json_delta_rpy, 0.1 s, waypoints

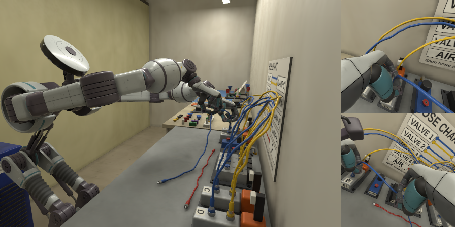R 903 128 201, 9 -1 -100, 99 -9 9, 0, tips 24 48 134, 27 67 136, 9 56 79. L 994 305 125, 30 -45 -84, -82 -57 0, 0, tips 24 -48 134, 28 -65 136, 9 -54 93. Base. Camera 1027 -892 433, -30 93 -22, 95 32 1

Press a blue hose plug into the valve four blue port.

{"right": {"position": {"x": -8.9, "y": -6.5, "z": -30.0}, "rotation": {"roll": 0.1, "pitch": 0.3, "yaw": 0.5}, "thumb": {"thumb_x": 0.8, "thumb_y": 7.5, "thumb_z": -3.8}, "index": {"index_x": 1.4, "index_y": -7.1, "index_z": -4.0}, "middle": {"middle_x": 0.0, "middle_y": -0.5, "middle_z": 0.3}}, "left": {"position": {"x": -1.4, "y": 0.2, "z": 2.0}, "thumb": {"thumb_x": 0.1, "thumb_y": -4.2, "thumb_z": -1.1}, "index": {"index_x": 0.9, "index_y": 3.8, "index_z": -1.0}, "middle": {"middle_x": 0.0, "middle_y": 0.0, "middle_z": 0.2}}, "base": {"forward": 0.1, "left": 0.0, "turn_left": 0.0}}
